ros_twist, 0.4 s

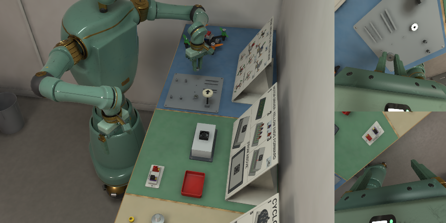R 539 -435 1067, 0 0 -100, 0 -100 0, 110. L 456 222 965, 1 0 -100, -35 -94 -1, 21. Base. Camera 1234 -984 2006, -46 56 -68, 80 60 -4

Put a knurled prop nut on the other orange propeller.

right_twist: {linear: {x: 0.000, y: 0.000, z: 0.000}, angular: {x: 0.00, y: 0.00, z: 0.00}}
right_gripper: {position: 0.110}
left_twist: {linear: {x: -0.103, y: 0.175, z: 0.024}, angular: {x: -0.02, y: -0.01, z: 0.71}}
left_gripper: {position: 0.015}
cmd_vel: {linear: {x: 0.000, y: 0.000}, angular: {z: 0.000}}
